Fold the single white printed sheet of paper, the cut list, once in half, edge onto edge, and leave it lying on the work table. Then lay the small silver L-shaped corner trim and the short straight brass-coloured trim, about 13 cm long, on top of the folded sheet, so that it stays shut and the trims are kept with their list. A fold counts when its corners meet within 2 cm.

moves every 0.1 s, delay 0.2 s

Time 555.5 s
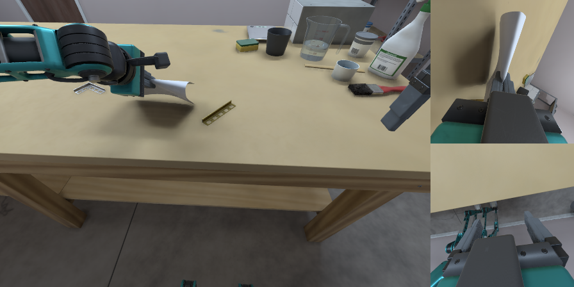C548 R588552309500600500600500495094e628509249 L455565361508565576507424565006e386518286

L499523490500500500500
L500515494
L499508498
L499502500
hold
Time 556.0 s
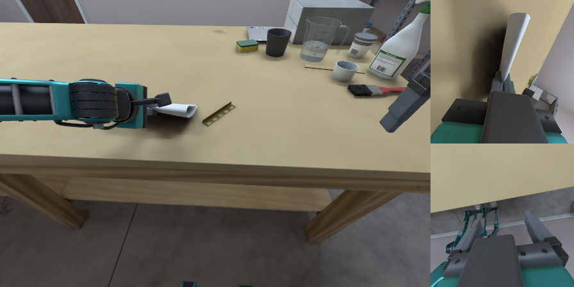C548 R588553309500600500600500495094e628509249 L455578355509564576507424564006e385524286

L500500500
hold
hold
hold
hold
hold
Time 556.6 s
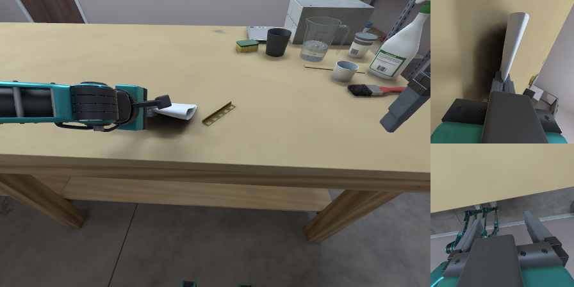C548 R588553309500600500600500495094e628509249 L455578355508565576507424564006e385524285

hold
hold
hold
hold
hold
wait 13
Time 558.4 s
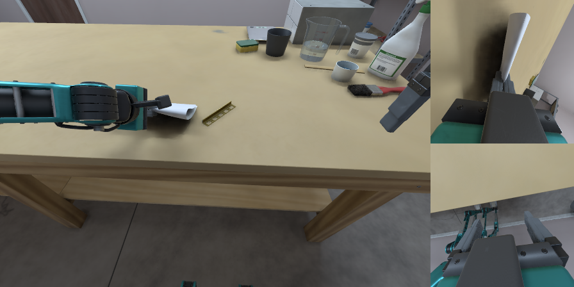C548 R588553309500600500600500495094e628509249 L455578355508565576507424564006e385524285

hold
hold
hold
hold
hold
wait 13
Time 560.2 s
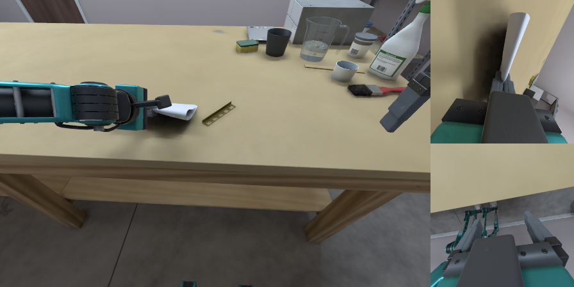C548 R588553309500600500600500495094e628509249 L455578355508565576507424564006e385524285

hold
hold
L500500500500500500514
L500499501500500500528
hold
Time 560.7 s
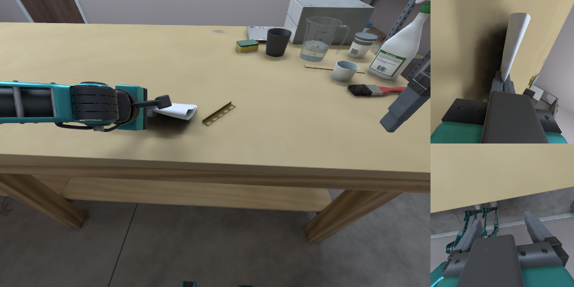C548 R588553309500600500600500495094e628509249 L455578355508565576507424564009e385524285

L500500500500500500530
L500502497498500501500
L499503492497500501520
L498503484495500500500
L497502476493500500500
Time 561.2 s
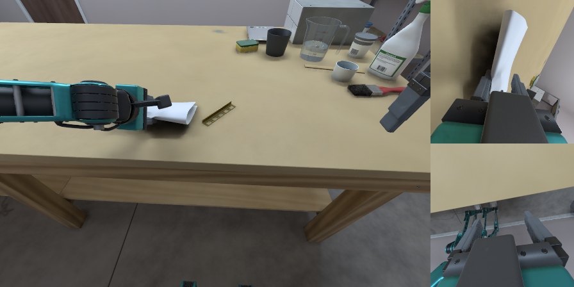C548 R588553309500600500600500495094e628509249 L455579354508566574507425566054e385523285

L497497474491500501500
L497491475489500502500
L495484485487500503500
L491479497486501505474
L482480513487502509500
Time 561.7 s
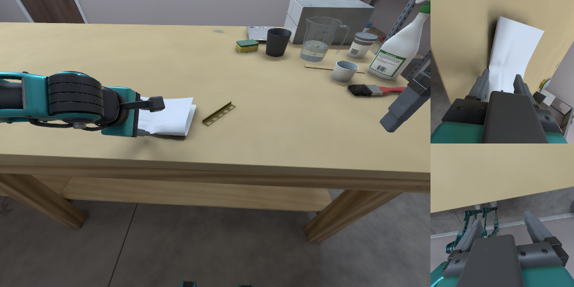C548 R588553309500600500600500495094e628509249 L452576342506579561509439579056e382519282

L472484527489502514500e508484508
L462490537492503517500e512485511
L456494542494504519500
L453496544495504521500
L453498544495504521500
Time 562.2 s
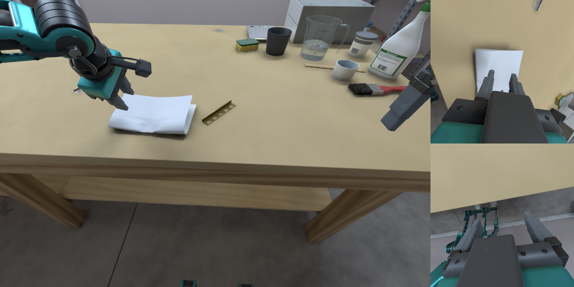C548 R588552309500600500600500495094e628509249 L435567357486588545527460588030e386510286

L453500545495505521500
L453502545495505521500
L453504545495504521500
L454506544496504521500
L459510540496504519500
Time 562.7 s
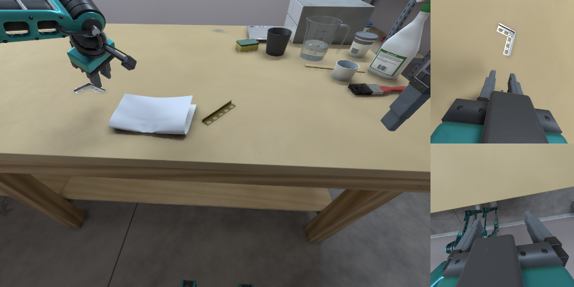C548 R588552309500600500600500495094e628509249 L409567381456581538545484588030e399511297

L465514534497504515500
L474518527499503510500
L482519519500502505500
L489516512
L494511507
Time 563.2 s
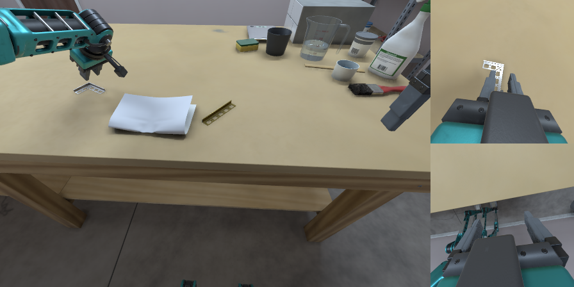C548 R588552309500600500600500495094e628509249 L392575398440571536552500586030e414521307

L498506503
hold
hold
hold
L502506499
L503511498
